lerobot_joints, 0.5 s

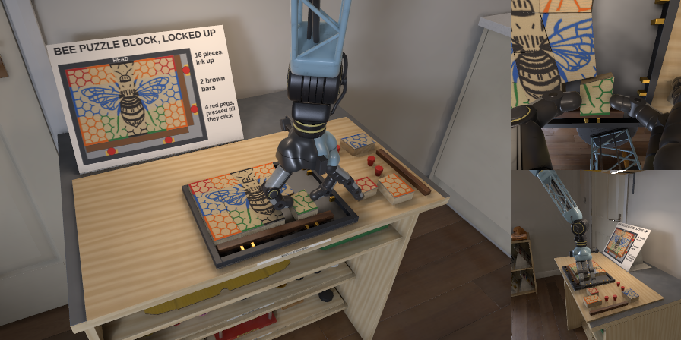R joints -16 48 -34 115 50 32 59, 636 -112 39, 0 -1 -100, -38 -93 1, 38, tips 0 -32 158, 30 114 165, 0 29 161, -30 118 163. Torso joints 505. Camera 263 371 591, 58 -54 -62, -68 -74 1
{"j1.pos": -16.3, "j2.pos": 48.4, "j3.pos": -33.8, "j4.pos": 114.9, "j5.pos": 49.9, "j6.pos": 32.1, "j7.pos": 59.5, "grip.pos": 25, "thumb_x.pos": 0.0, "thumb_y.pos": -31.9, "thumb_z.pos": 158.4, "index_x.pos": 30.3, "index_y.pos": 113.9, "index_z.pos": 165.5, "middle_x.pos": 0.0, "middle_y.pos": 29.3, "middle_z.pos": 160.6, "ring_x.pos": -30.3, "ring_y.pos": 117.5, "ring_z.pos": 162.8, "t1.pos": 504.8}

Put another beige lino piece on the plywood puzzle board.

{"j1.pos": -18.4, "j2.pos": 45.5, "j3.pos": -36.9, "j4.pos": 115.0, "j5.pos": 46.8, "j6.pos": 35.1, "j7.pos": 62.0, "grip.pos": 15, "thumb_x.pos": 0.0, "thumb_y.pos": -23.9, "thumb_z.pos": 155.4, "index_x.pos": 30.3, "index_y.pos": 109.0, "index_z.pos": 168.7, "middle_x.pos": 0.0, "middle_y.pos": 16.3, "middle_z.pos": 155.6, "ring_x.pos": -30.3, "ring_y.pos": 109.6, "ring_z.pos": 168.3, "t1.pos": 504.8}
